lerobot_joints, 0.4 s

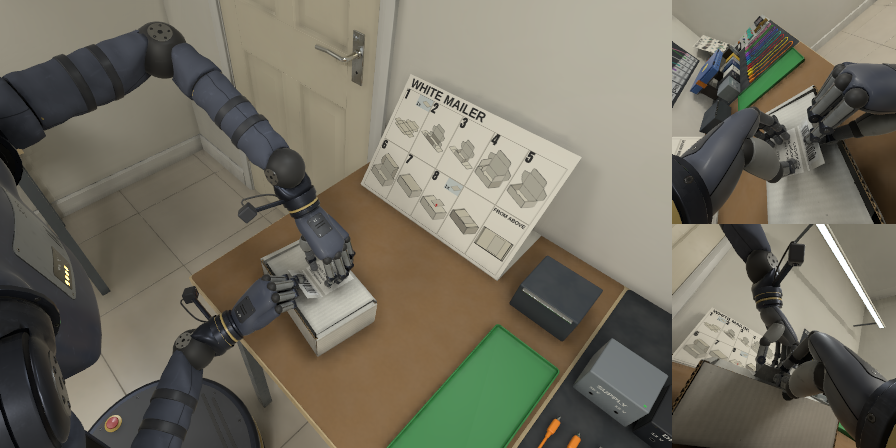R joints -12 16 -47 108 -109 -56 112, 439 -62 892, 94 2 -35, 35 -15 93, 0, tips 15 38 124, 17 49 125, 6 45 63, -10 43 56, -22 42 51. L joints 93 18 -116 93 99 -27 -11, 490 -63 886, 1 -2 -100, -18 98 -2, 31, tips 15 -24 124, 21 -69 125, 4 -70 125, -12 -70 122, -27 -72 109. Torso joints 705. Base. Camera 245 -478 1569, 37 55 -75, 84 -55 1
{"right_j1.pos": -11.7, "right_j2.pos": 15.5, "right_j3.pos": -47.3, "right_j4.pos": 108.1, "right_j5.pos": -109.1, "right_j6.pos": -55.7, "right_j7.pos": 111.7, "right_grip.pos": 0, "right_thumb_x.pos": 15.4, "right_thumb_y.pos": 37.8, "right_thumb_z.pos": 124.0, "right_index_x.pos": 16.9, "right_index_y.pos": 49.3, "right_index_z.pos": 125.0, "right_middle_x.pos": 6.1, "right_middle_y.pos": 44.5, "right_middle_z.pos": 62.6, "right_ring_x.pos": -10.2, "right_ring_y.pos": 42.8, "right_ring_z.pos": 55.7, "right_little_x.pos": -22.1, "right_little_y.pos": 42.0, "right_little_z.pos": 51.0, "left_j1.pos": 92.7, "left_j2.pos": 18.0, "left_j3.pos": -116.2, "left_j4.pos": 93.0, "left_j5.pos": 98.7, "left_j6.pos": -26.5, "left_j7.pos": -10.7, "left_grip.pos": 32, "left_thumb_x.pos": 14.9, "left_thumb_y.pos": -23.6, "left_thumb_z.pos": 124.3, "left_index_x.pos": 21.1, "left_index_y.pos": -69.4, "left_index_z.pos": 125.2, "left_middle_x.pos": 4.2, "left_middle_y.pos": -69.7, "left_middle_z.pos": 125.2, "left_ring_x.pos": -12.4, "left_ring_y.pos": -70.0, "left_ring_z.pos": 121.9, "left_little_x.pos": -27.3, "left_little_y.pos": -72.2, "left_little_z.pos": 109.3, "t1.pos": 704.8, "forward.pos": 0.0, "left.pos": 0.0, "turn_left.pos": 0.0}

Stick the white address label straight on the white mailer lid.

{"right_j1.pos": -11.9, "right_j2.pos": 15.2, "right_j3.pos": -46.8, "right_j4.pos": 110.3, "right_j5.pos": -107.9, "right_j6.pos": -54.4, "right_j7.pos": 109.4, "right_grip.pos": 0, "right_thumb_x.pos": 15.3, "right_thumb_y.pos": 36.5, "right_thumb_z.pos": 124.1, "right_index_x.pos": 17.0, "right_index_y.pos": 49.7, "right_index_z.pos": 125.0, "right_middle_x.pos": 6.1, "right_middle_y.pos": 44.5, "right_middle_z.pos": 62.5, "right_ring_x.pos": -10.6, "right_ring_y.pos": 42.2, "right_ring_z.pos": 56.1, "right_little_x.pos": -21.7, "right_little_y.pos": 42.1, "right_little_z.pos": 51.2, "left_j1.pos": 91.7, "left_j2.pos": 18.1, "left_j3.pos": -116.5, "left_j4.pos": 92.6, "left_j5.pos": 98.4, "left_j6.pos": -25.8, "left_j7.pos": -11.3, "left_grip.pos": 30, "left_thumb_x.pos": 14.9, "left_thumb_y.pos": -25.6, "left_thumb_z.pos": 124.4, "left_index_x.pos": 21.1, "left_index_y.pos": -68.6, "left_index_z.pos": 125.1, "left_middle_x.pos": 4.2, "left_middle_y.pos": -69.7, "left_middle_z.pos": 125.3, "left_ring_x.pos": -12.4, "left_ring_y.pos": -70.7, "left_ring_z.pos": 121.9, "left_little_x.pos": -27.4, "left_little_y.pos": -72.3, "left_little_z.pos": 109.3, "t1.pos": 704.3, "forward.pos": 0.0, "left.pos": 0.0, "turn_left.pos": 0.0}
